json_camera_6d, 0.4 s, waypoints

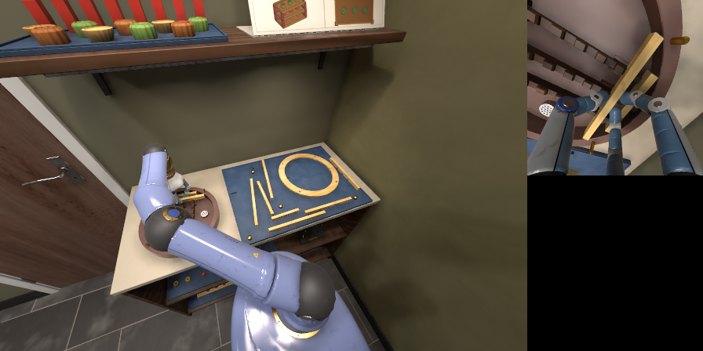R -367 99 780, 0 69 73, -27 -70 66, 17, tips 0 -19 146, 14 8 145, -13 8 145. Base. Camera 1531, 0 -69 -73
{"arm": {"position": [-0.367, 0.099, 0.780], "rotation": [-0.964, 0.195, -0.182, -0.267, -0.701, 0.661], "gripper": 0.017, "thumb": [0.000, -0.019, 0.146], "index": [0.014, 0.008, 0.145], "middle": [-0.013, 0.008, 0.145]}, "base": [0.000, 0.000, 0.000]}

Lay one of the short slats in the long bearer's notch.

{"arm": {"position": [-0.367, 0.097, 0.779], "rotation": [-0.964, 0.195, -0.181, -0.266, -0.702, 0.661], "gripper": 0.029, "thumb": [0.000, -0.024, 0.147], "index": [0.019, 0.011, 0.146], "middle": [-0.018, 0.011, 0.146]}, "base": [0.000, 0.000, 0.000]}
